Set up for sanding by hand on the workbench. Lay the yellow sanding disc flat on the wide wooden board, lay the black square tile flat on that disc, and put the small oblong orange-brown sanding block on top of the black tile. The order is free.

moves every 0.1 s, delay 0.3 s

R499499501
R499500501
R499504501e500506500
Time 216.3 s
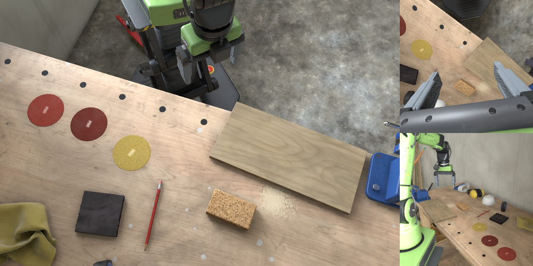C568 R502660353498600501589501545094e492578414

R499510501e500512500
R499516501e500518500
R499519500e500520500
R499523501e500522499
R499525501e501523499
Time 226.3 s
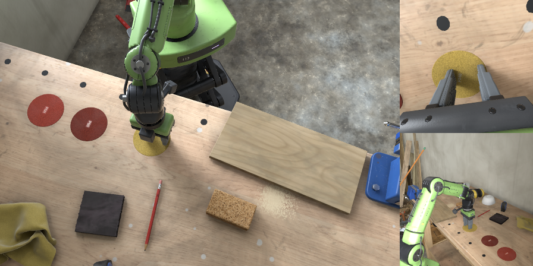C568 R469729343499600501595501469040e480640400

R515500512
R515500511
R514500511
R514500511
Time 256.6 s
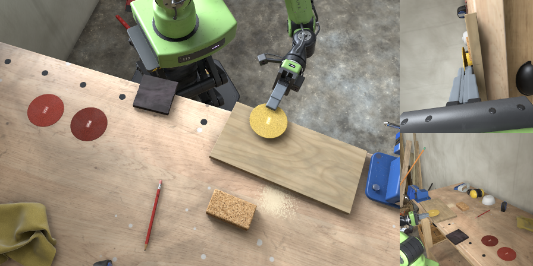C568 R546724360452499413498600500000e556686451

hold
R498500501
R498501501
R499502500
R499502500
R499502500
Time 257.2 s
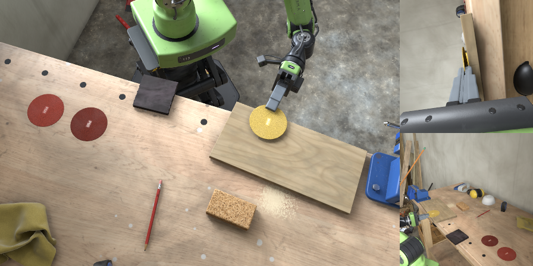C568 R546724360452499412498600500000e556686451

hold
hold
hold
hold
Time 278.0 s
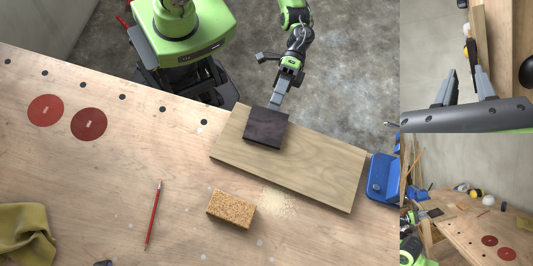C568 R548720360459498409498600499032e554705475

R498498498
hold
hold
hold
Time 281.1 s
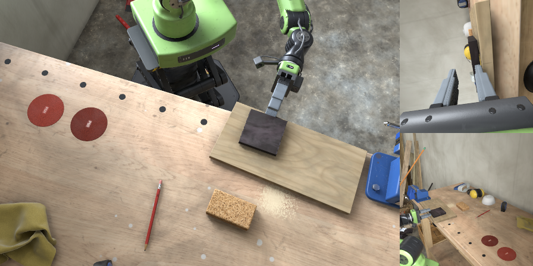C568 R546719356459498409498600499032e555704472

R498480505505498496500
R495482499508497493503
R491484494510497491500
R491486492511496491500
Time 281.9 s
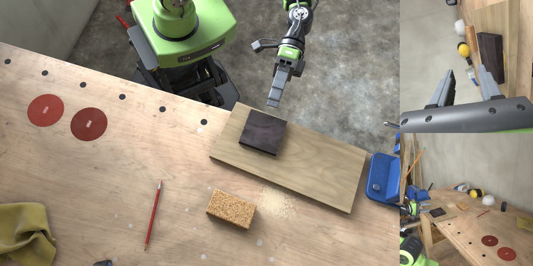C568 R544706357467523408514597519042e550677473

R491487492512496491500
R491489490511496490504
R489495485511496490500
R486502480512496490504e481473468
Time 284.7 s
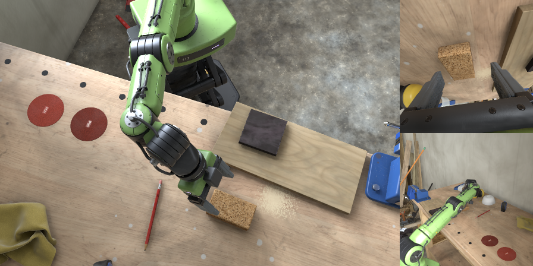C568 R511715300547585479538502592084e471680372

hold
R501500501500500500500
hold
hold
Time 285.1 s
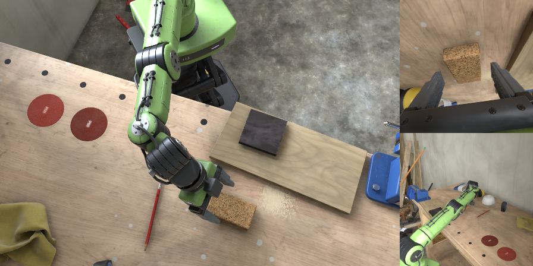C568 R511718297547585479538502592084e473684371

R501501501
R502502500
R503505500
R504506499500500500497
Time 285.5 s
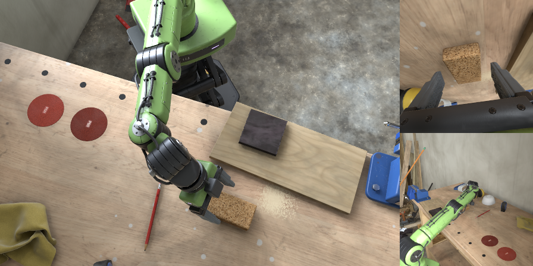C568 R512718297548585479538502592084e473684371

R505507499
R506508499
R506509499500500500496
R505508499
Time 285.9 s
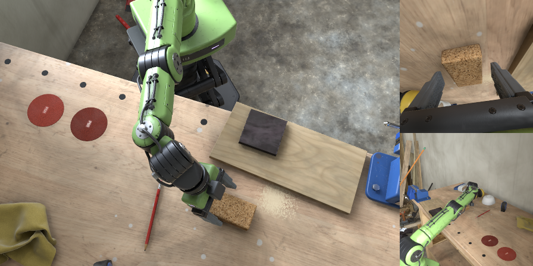C568 R513721296548585479538501592084e475686370

R504505500
R503503500
hold
hold
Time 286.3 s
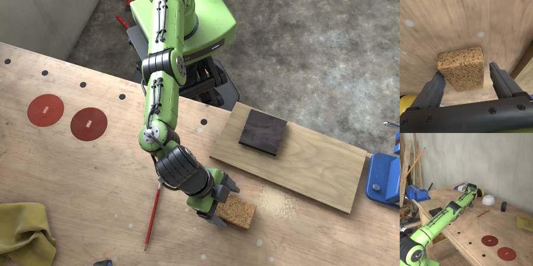C568 R516725295548585479538501592080e476688370

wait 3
R500499502
R501499503
hold
hold
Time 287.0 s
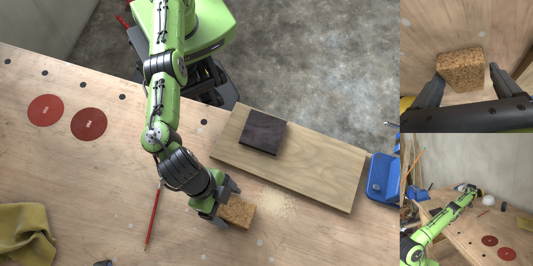C568 R516725295548585479538501592080e477689370

hold
R499499502500500500470
hold
hold
R500498501
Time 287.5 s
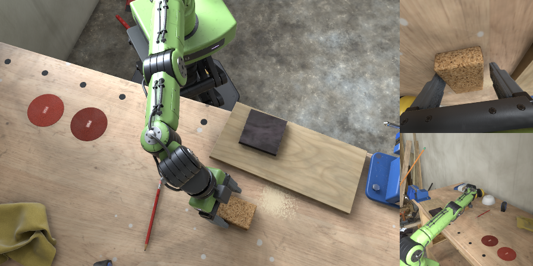C568 R517726296548585479538501592080e476688370

hold
hold
hold
hold
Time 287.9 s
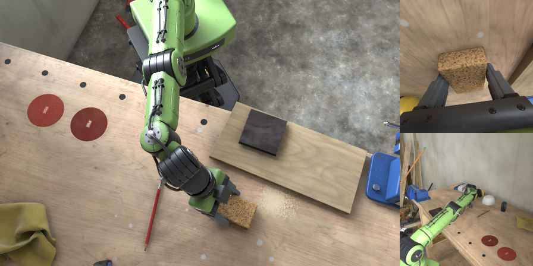C568 R516725295548585479538501592065e477688370

R500494502
R501489504
R502483506e500493502
R502479508e501491502
R505477513
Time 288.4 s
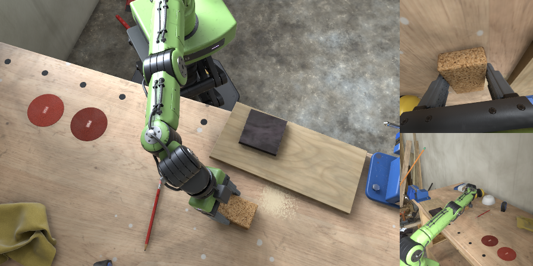C568 R517724296547586479538501592065e477687370

R507477517
R508480521
R508483523
R510489526500499500500e502482507
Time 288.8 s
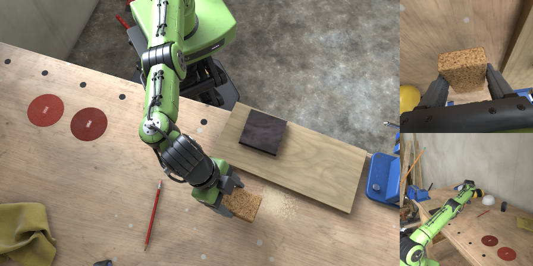C568 R519715300547586479538502592065e476681372

R511495527e508484507
R510499526e513483508
R509500524502499500500e522472514
R507499522e530466520
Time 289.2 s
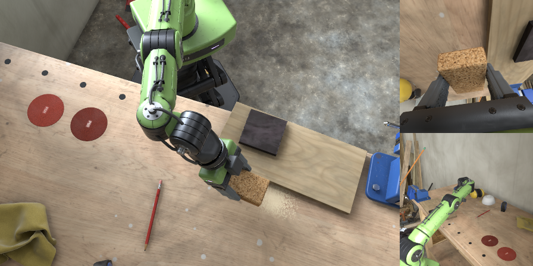C568 R523710310547586478538503592065e477672375

R507497522500500499500e535465526
R509497525e534467530
R510498527e528470531
R510498529500500501500e521473531
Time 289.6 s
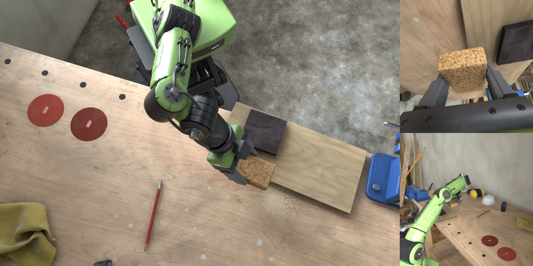C568 R527710318548585480537501593065e489659383

R510499529e514476529
R511500529e510479528
R512500528
R512501527
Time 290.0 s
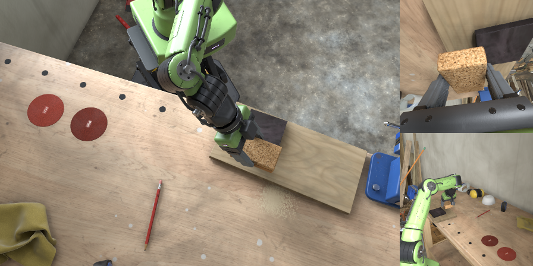C568 R532710330548585479537502593065e498647396

R510504524
R507508519
R504509513
R503509509
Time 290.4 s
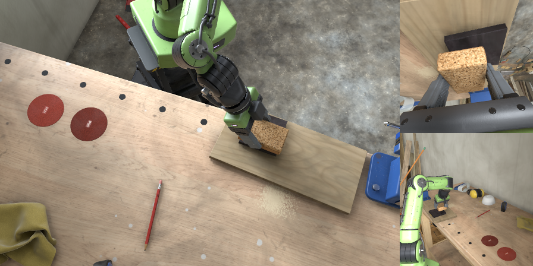C568 R537711341548585479537502593065e503640407

R501506505
hold
hold
hold
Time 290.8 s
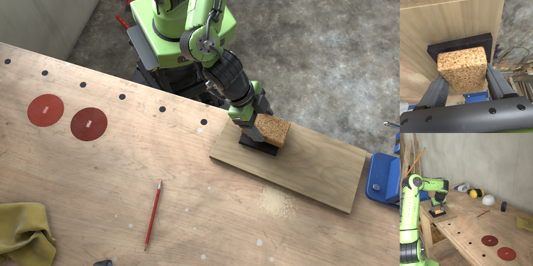C568 R539715345548585479537502593065e505640409

hold
R499499500
R498499499
hold
R499498500
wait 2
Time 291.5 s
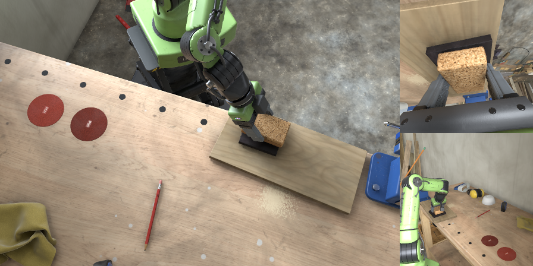C568 R539715345548586479537502593065e505640409

R499499501
R499500501
R499501500
R499501500
R499501500
R498501500
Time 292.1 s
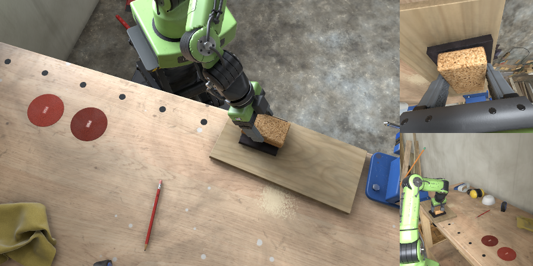C568 R539716345548586479537502593065e505640409

R498501500
R499501500
R499501500
hold
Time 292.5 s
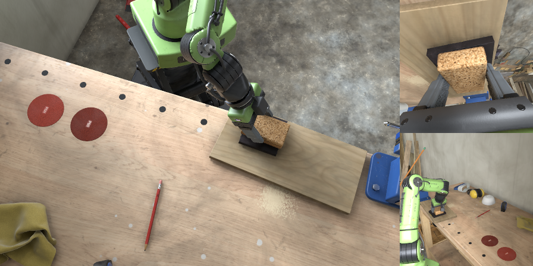C568 R539717344548585479537502593065e505641408

hold
R499499501500500500523
hold
hold
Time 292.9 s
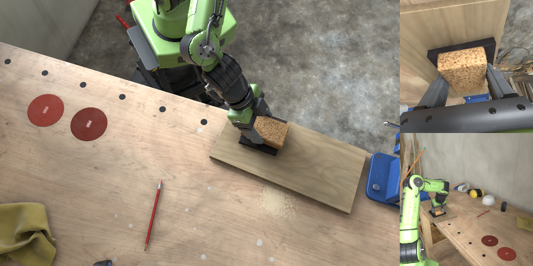C568 R539717344548585479537502593065e506641408

hold
hold
hold
hold
hold
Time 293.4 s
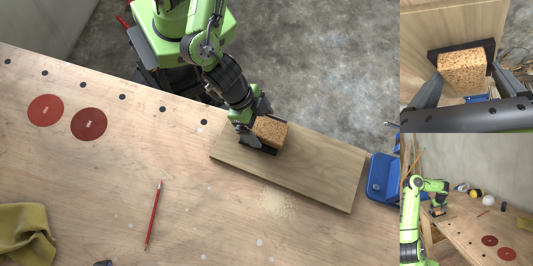C568 R539717344548585479537502593088e506641408

R496495502
R494490503500500500504
R491484504
R489480504500500500506
R487477505
R486475506
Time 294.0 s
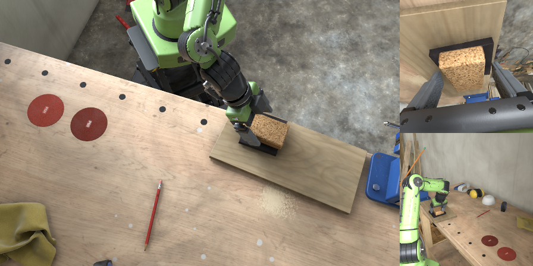C568 R537714345548585479537502593090e504639409

R487474505
R488473505
R488473505
R488473506
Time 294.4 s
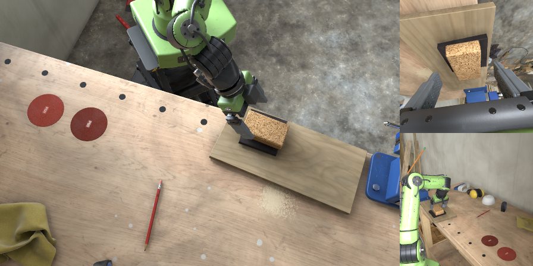C568 R531704347548585479537502593094e498635414

R488473506
R488473505
R489475505
R490478504e486496502
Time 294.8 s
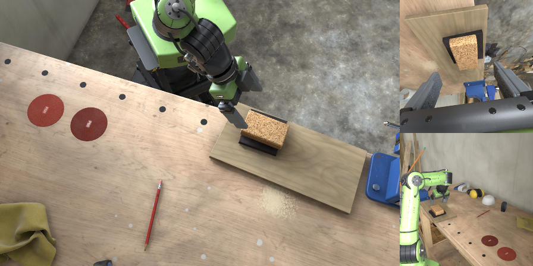C568 R527692349548586479537502593094e493632417

R492483504e487497502
R494487503e491498501
R497493502
hold
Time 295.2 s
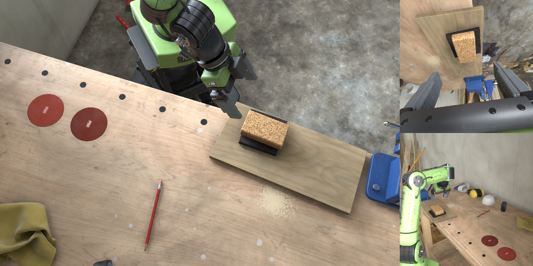C568 R522683351547586479537502593094e487630419

hold
hold
hold
hold
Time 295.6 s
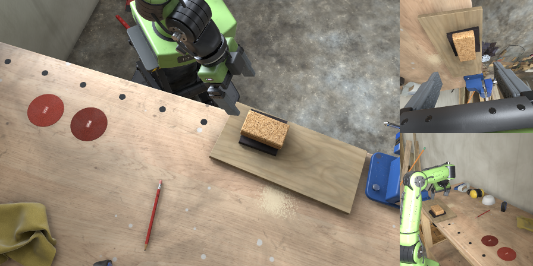C568 R522682351548586480537502593094e486630419

hold
hold
hold
hold
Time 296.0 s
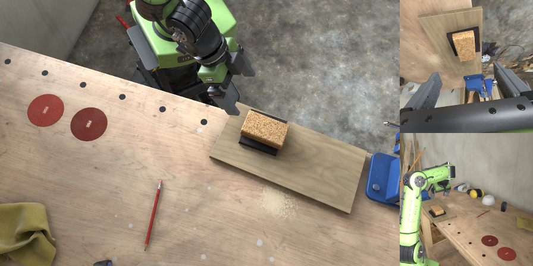C568 R522682351548586480537502593094e486630419

hold
